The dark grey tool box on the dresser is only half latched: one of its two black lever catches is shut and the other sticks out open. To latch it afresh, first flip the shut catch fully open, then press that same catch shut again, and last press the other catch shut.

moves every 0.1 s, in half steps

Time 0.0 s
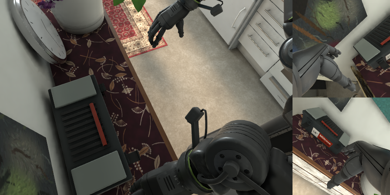C564 R522617361501600500409500459081t513490603i518589604m503589605r489590602l476588586e609566403 L510607256500600500591500541081t513510603i518411604m503410605r489410602l476412586e587568214

R503498500t503500500i500503499m500499500r500499500l500499500 L504498498
Rt512512501i501510496m500486500r500491501l501489505
Rt511522502i502507497m500482501r500481503l498487506
Rt507536501i502507496m499485502r498481502l496484506
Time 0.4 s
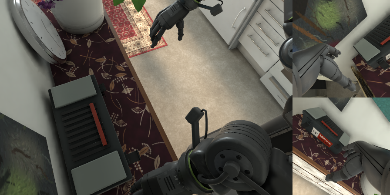C564 R521617361501600500409501459069t523504605i519595602m503576606r489578604l476578591e609566403 L510607256500600500591500541081t513510603i518411604m503410605r489410602l476412586e587568213

R503498497t502539496i502507496m500482498r498481500l497483504
Rt501541488i501507496m500483497r499482498l499483503
Rt502539479i501507496m501483496r501482497l502484501
Rt502533474i501507496m501484494r502483495l504485499
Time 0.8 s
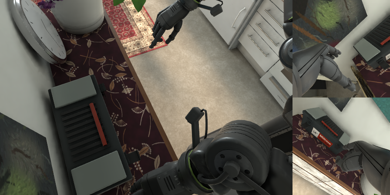C564 R521617361501600500409501459013t524552592i520600599m503556603r488555602l474557594e609566403 L510607256500600500591500541081t513510603i518411604m503410605r489410602l476412586e587568214

Rt501523477i501507495m501485492r502484494l506485498
Ri501507495m500485491r502485492l506486496
Rt500505493i501507495m500487490r502486491l506486495
Rm500488489r502487490l505487494
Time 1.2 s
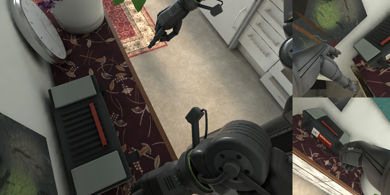C564 R521617361501600500409501459000t526570573i521607594m504538592r491536592l481540590e609566403 L510607256500600500591500541081t513510603i518411604m503410605r489410602l476412586e587568214

Rt501500500i501506495m501489489r502488489l504487493
Rt504500500i500506495m500490488r502489488l505490493
Rt505500499i500506494m500492487r501490488
Rt505500498m500493487r501492487l506499497
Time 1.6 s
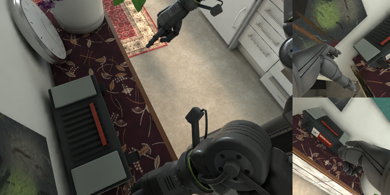C564 R521617361501600500409501459000t530571573i521613589m504526576r493523578l483526582e609566403 L510607256500600500591500541081t513510603i518411604m503410605r489410602l476412586e587568214

Ri501506494m500496490r500495490l505501497
R506496500t496499501i501506494m500499492r500498492l504500497
R507496498t494500502i501506494m500501494r500500494l503499496
Ri501504494m500502495r500501494l504499496
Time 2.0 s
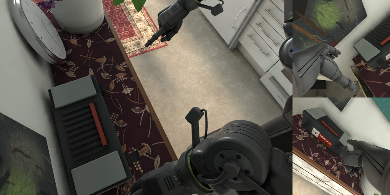C564 R522617361501600500409501459000t527570573i522619583m504524566r493520568l485526579e610565403 L510607256500600500591500541081t513510603i518411604m503410605r489410602l476412586e587568214

Rm500502496r500501495l503499496
Ri500502497m500503496r500501495l503499496
Ri500503497m500503496r500502495l503499496
R499504499i500503496m500503496r500502495l503499495
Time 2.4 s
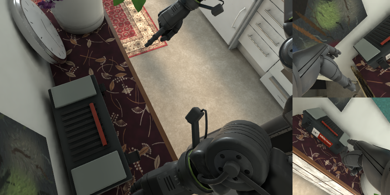C564 R522617361501600500409501459000t526570574i522621582m504528561r493522561l486524574e610565403 L510607256500600500591500541081t513510603i518411604m503410605r489410602l476412586e587568214

R481524494499502504500i500502497m500503496r499502495l502499495
R463546490498506509500i500499501m500503496r499502495l502499495
R441570484496508513500i500499501m500503496r499503496l501499495
R430586482495510514500m500503496r500503496l501500495 L501500499
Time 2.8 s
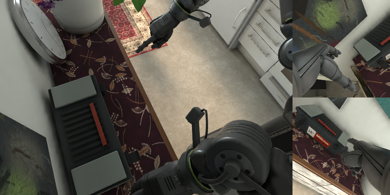C564 R514626359496600498407495463000t526570574i523621581m504531556r492525555l486523568e603566403 L510607256500600500591500541081t513510603i518411604m503410605r489410602l476412586e587568214

R424598480494510516500m500503497r500503497l501500496
R425602478495510517500r500503497l501500496
R427602477495510517500r499503497l501500495
R427600477495512517500r499504497
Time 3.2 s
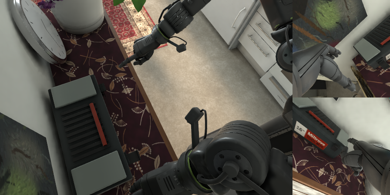C564 R499645355487599496406486469000t526570574i523621581m504534553r492529551l486523563e587576404 L510607256500600500591500541081t513510603i518411604m503410605r489410602l476412586e587568213

R428600478495512517500l501501496
R434594478495512517500l500501496
R448578480496510516500l500501496
R464556483498506511500l500501496
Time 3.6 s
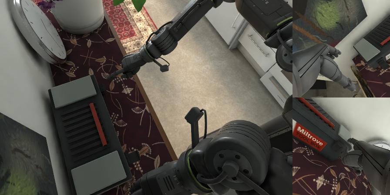C564 R487661351478597494406477476000t526570574i523621581m504534553r492532550l485524558e576597404 L510607256500600500591500541081t513510603i518411604m503410605r489410602l476412586e587568213

R480530490l500502496
Rl500502496
R501500499500502503500l500502496
Rl500502496
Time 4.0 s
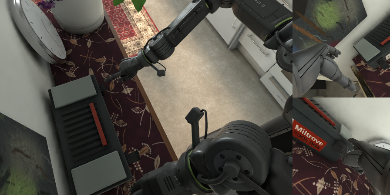C564 R485664350476597493406475477000t526570574i523621581m504534553r492532549l485526554e573601403 L510607256500600500591500541081t513510603i518411604m503410605r489410602l476412586e588568213

Rl500502496
R501498499l500502496
Rl500502497
Rl499503497
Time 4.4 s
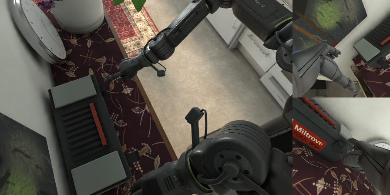C564 R485664350475597494406475477000t526570574i523621581m504534553r492532549l484528549e573602403 L510607256500600500591500541081t513510603i518411604m503410605r489410602l476412586e587568213

R500500497l499503497
R488508492l499503497
R478520488
R478530488
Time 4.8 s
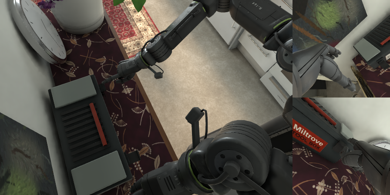C564 R482666349476597493406475477000t526570574i523621581m504534553r492532550l482531546e572605402 L510607256500600500591500541081t513510603i518411604m503410605r489410602l476412586e587568213

R485536492
R496538496
R506538500
R522532506
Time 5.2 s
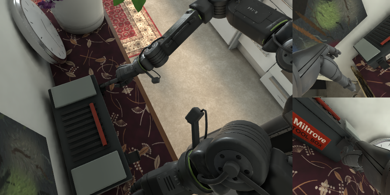C564 R481673349475597493406474477000t526570574i523624576m504534553r492532550l482532546e570610400 L510607256500600500591500541081t513510603i518411604m503410605r489410602l476412586e587568213

R537528512i499496505
R548524519i499490512
R549514520i500488514
R538490515i501487514
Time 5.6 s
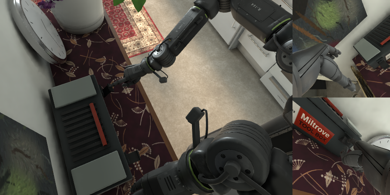C564 R488676352474596493406473477000t526570574i522617585m504534553r492532550l482532546e573606402 L510607256500600500591500541081t513510603i518411604m503410605r489410602l476412586e587568214

R516464504i501488510
R490454491i500501499
R468462482i500507493
R461486481i500510491
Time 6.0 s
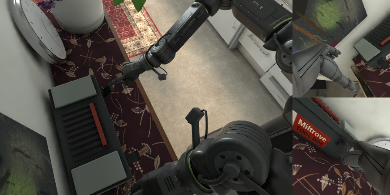C564 R485670350475597494406474477000t526570574i523616585m504534553r492532550l482532546e573603402 L510607256500600500591500541081t513510603i518411604m503410605r489410602l476412586e587568213

R464508483
R481526491
R500534497
R519540503
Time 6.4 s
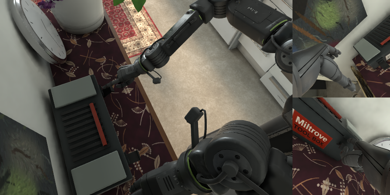C564 R482675349475597493406475477000t526570574i523620582m504534553r492532550l482532546e570610400 L510607256500600500591500541081t513510603i518411604m503410605r489410602l476412586e587568213

R527542509
R526546510
R520546508
R513532504
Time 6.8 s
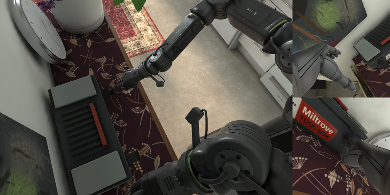C564 R486683350475597493406474477000t526570574i523621581m504534553r492532550l482532546e571612401 L510607256500600500591500541081t513510603i518411604m503410605r489410602l476412586e587568213

Ri499500500
hold
hold
R503494500i499499501
R506480503i499499500
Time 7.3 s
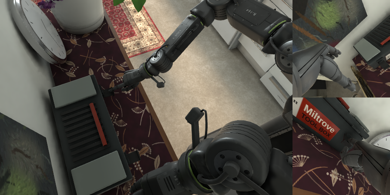C564 R486684350475597494406474477000t526570574i522621581m504534553r492532550l482532546e571612401 L510607256500600500591500541081t513510603i518411604m503410605r489410602l476412586e587568213

R512466505i500499500
R529476513
R543500518
R540536515
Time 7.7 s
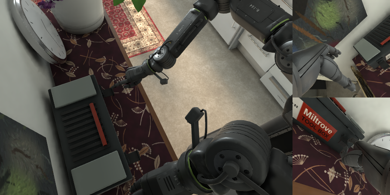C564 R490681353475597494406474477000t526570574i522620581m504534553r492532550l482532546e573606402 L510607256500600500591500541081t513510603i518411604m503410605r489410602l476412586e587568213

R523560507
R496564496
R474550487
R461526481
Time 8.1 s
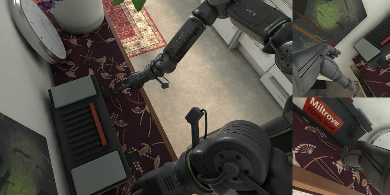C564 R490691353476597493406475477000t526570574i522620581m504534553r492532550l482532546e572613401 L510607256500600500591500541081t513510603i518411604m503410605r489410602l476412586e587568213

R462502479
R484476491
R506456503
R517444508i502501500
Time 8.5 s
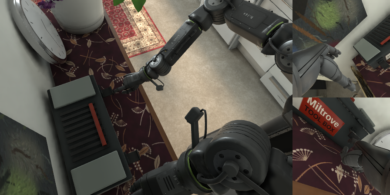C564 R486689351475597494406475477000t526570574i521618583m504534553r492532550l482532546e571615400 L510607256500600500591500541081t513510603i518411604m503410605r489410602l476412586e587568213

R514440505i502500502
R503442497i502497504
R487446491i501500501
R478458485i500503497
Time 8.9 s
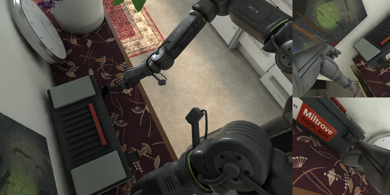C564 R487679351475597494406474477000t526570574i524617586m504534553r492532550l482532546e572609401 L510607256500600500591500541081t513510603i518411604m503410605r489410602l476412586e587568213

R477470487i499506492
R481480491i498505493
Ri497505493
R512496505i498505493
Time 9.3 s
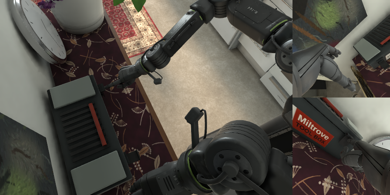C564 R483675349476597494406475477000t526570574i522622580m504534553r492532550l482532546e571610401 L510607256500600500591500541081t513510603i518411604m503410605r489410602l476412586e587568213

R533504508i500503496
R556508494500498500500i502502497
R572514471500494500500i502498502
R581520444500492500500i501497503
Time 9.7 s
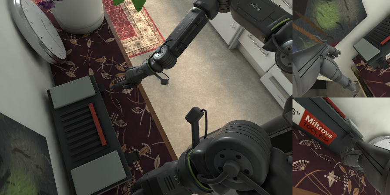C564 R491677348475597493406474476000t526570574i522624578m504534553r492532550l482532546e573605402 L510607256500600500591500541081t513510603i518411604m503410605r489410602l476412586e587568213

R583526424500492500500
R578530409500492500500i500501499
R570534402500490500500
R563534395500490500500
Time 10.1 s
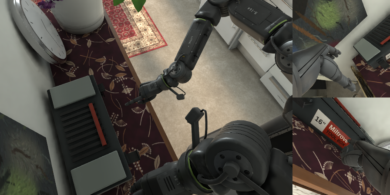C564 R505682333475597492408474471000t526570574i522621581m504534553r492532550l482532546e572612401 L510607256500600500591500541081t513510603i518411604m503410605r489410602l476412586e587568213

R557532393500490500500i500500499e480588466
R551530387500492500500i500499501
R544530383500490500500
R537530382500490500500i500499501
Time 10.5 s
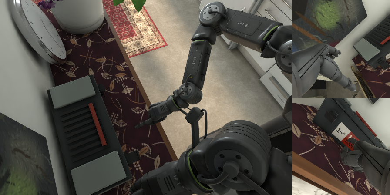C564 R514688313476597491410474466000t526570574i522621581m504534553r492532550l482532546e568629393 L510607256500600500591500541081t513510603i518411604m503410605r489410602l476412586e587568213

R530526387499490499500
R519516401
R509508425500494500500
R505502456e486524465
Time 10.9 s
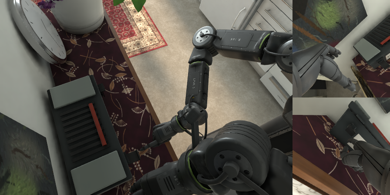C564 R518692294477597490411475461000t526570574i522620582m504534553r492532550l482532546e565644381 L510607256500600500591500541081t513510603i518411604m503410605r489410602l476412586e587568214

R503500481
hold
hold
hold
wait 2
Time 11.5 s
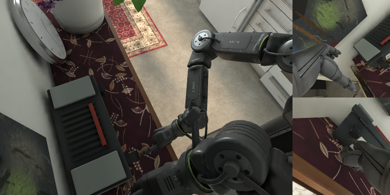C564 R518693292477597490412475460000t526570574i522620582m504534553r492532550l482532546e564645379 L510607256500600500591500541081t513510603i518411604m503410605r489410602l476412586e587568214

hold
R500500500
hold
hold
R503498500
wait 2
R477496490
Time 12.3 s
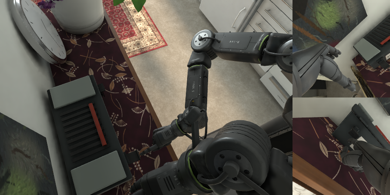C564 R518693292477597490412475460000t526570574i522620582m504534553r492532550l482532546e564645380 L510607256500600500591500541081t513510603i518411604m503410605r489410602l476412586e587568214

R458492481
R468476487
R497460500
R512444508i500503497
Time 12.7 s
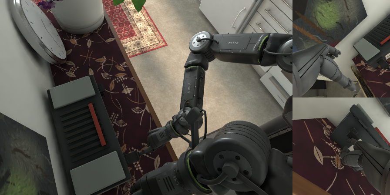C564 R513690290477597490412475460000t526570574i523618584m504534553r492532550l482532546e562644378 L510607256500600500591500541081t513510603i518411604m503410605r489410602l476412586e587568214

R513438506i499505494
R501440499i498506493
R487446491i498504494
R478456485i499502497
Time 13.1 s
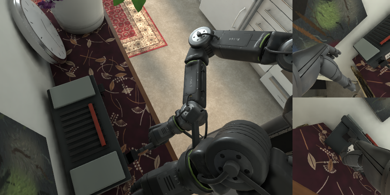C564 R513679291477597490412475460000t526570574i521624577m504534553r492532550l482532546e560641379 L510607256500600500591500541081t513510603i518411604m503410605r489410602l476412586e587568214

R477468487i500499501e480488487
R485482489i503502497
R494490495i503502497
R512498505i502501499
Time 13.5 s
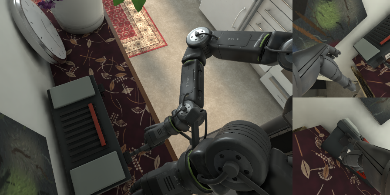C564 R509675289477597490412475460000t526570574i522622579m504534553r492532550l482532546e557639377 L510607256500600500591500541081t513510603i518411604m503410605r489410602l476412586e587568214

R529502516i501501498
R536502535i500502497
R531496550i499500500
R519496539
